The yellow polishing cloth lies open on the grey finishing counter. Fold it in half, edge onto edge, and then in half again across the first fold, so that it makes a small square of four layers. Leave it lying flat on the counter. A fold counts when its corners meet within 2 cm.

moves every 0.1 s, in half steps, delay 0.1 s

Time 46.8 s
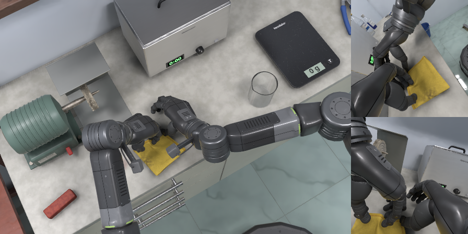C569 R472769351449585511468469590046t515516625i521577626m504578625r488578622l473580610e583732338 L464770334495599491425490435023t515471624i521434626m504432625r487439622l472437609e461743254

L490496488491500511500m500501500
L488498486t500504500i500500499m500499500r500493500l501492500
Rt495497499 L484498485497500503500i500501499m500498500
Rt494497499 L483500483r500493500l500493500
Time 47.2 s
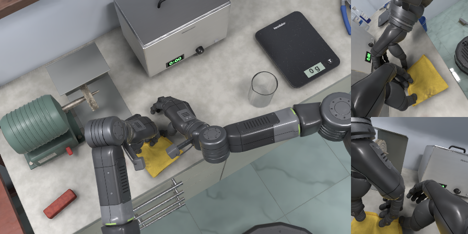C569 R472769351449585511468470590048t518515625i521577626m504578625r488578622l473580610e583733338 L462769332488598486426482435026t515472624i521428626m504433625r487437622l472436609e461741255

Rt493498499 L482500482498500501500i499507498
Rt492499500 L480502480i499510498l500499500
Rt491501500 L480502480i499512498
Rt491501500 L486498483i500506499
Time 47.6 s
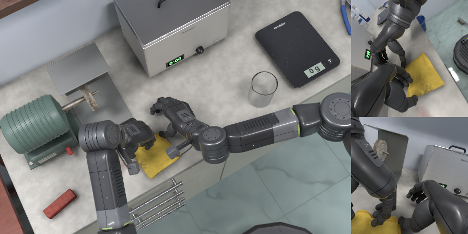C569 R472769350449585511468470590049t518513624i521577626m504578625r488578622l473580610e583733338 L458770329488598485426481435030t515475624i521430625m504431625r487431622l472429609e460741252

Rt491501500 L487498485i500500501m500501500
Rt492501499 L485500486i500497501
L485500486
L484498485500500500500i500498500
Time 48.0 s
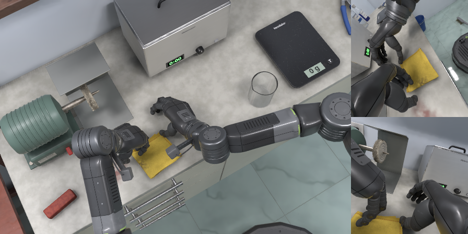C569 R472769350449585511468470590047t515516625i521577626m504578625r488578622l473580610e583733338 L454770326488598485426481436028t515475624i521433625m504430625r487431622l473429609e459741250

L483498483502500499500m500502500
L483496483505500496500t500501500i501498500m500499500r500499500l500499500
L482490482508500491500
Rt495499500 L480476480513500484500t500503500i500497500m500496500r500497500l500497500
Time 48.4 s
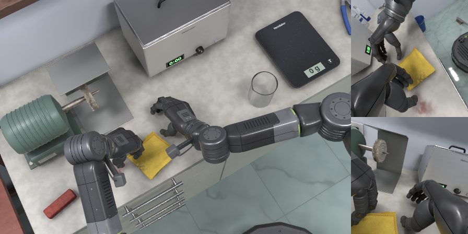C569 R472769350449585511468470590046t513517624i521577626m504578625r488578622l473580610e583733338 L451770323489598486426483435029t515475624i521431625m504431625r487430622l473429609e457741247

Rt496499500 L479460479517500480500l500497500
L480446480519500479500t500504500i500496500m500496500r500496500l500496500
Rt496499501 L484438485517500480500m500498500
Rt497499501 L491432489516500481500t500503500i500497500m500497500r500497500l500497500
